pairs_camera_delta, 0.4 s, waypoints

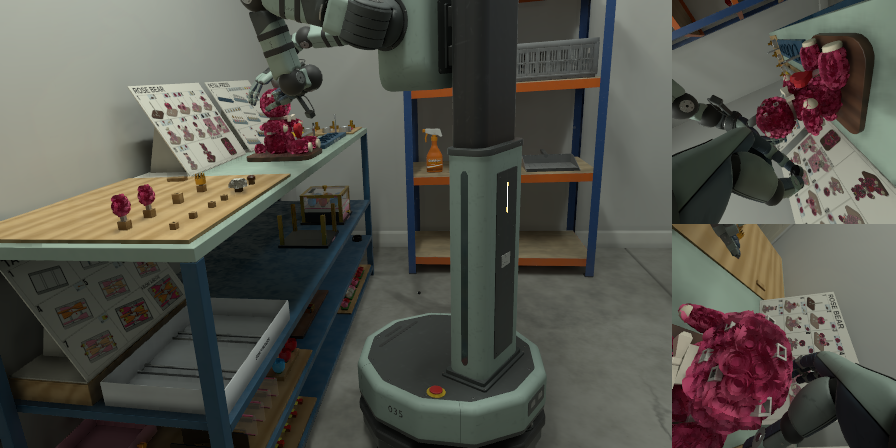R -235 -417 1684, -5 90 44, -83 21 -52, 81, tips 12 -10 103, 18 89 104, 4 89 105, -11 90 102. L -197 -350 1476, -84 42 35, -15 44 -89, 3, tips 13 -27 104, 13 -49 106, 6 -38 54, -8 -36 49. Base. Camera 1026, -7 -96 -28

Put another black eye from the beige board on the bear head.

R: position x=+1 y=-1 z=+1 rotation rx=+0.0 ry=+0.0 rz=+0.1 thumb thumb_x=+0 thumb_y=+1 thumb_z=+0 index index_x=+0 index_y=+1 index_z=+0 middle middle_x=+0 middle_y=+0 middle_z=+0 ring ring_x=+0 ring_y=+0 ring_z=+0 | L: position x=+12 y=-14 z=+18 rotation rx=+1.3 ry=-1.5 rz=+3.8 grip=-3 thumb thumb_x=+1 thumb_y=-7 thumb_z=-2 index index_x=+1 index_y=+8 index_z=-2 middle middle_x=+0 middle_y=+0 middle_z=-1 ring ring_x=+0 ring_y=+0 ring_z=-1 | base forward=+0 left=+0 turn_left=+0.0
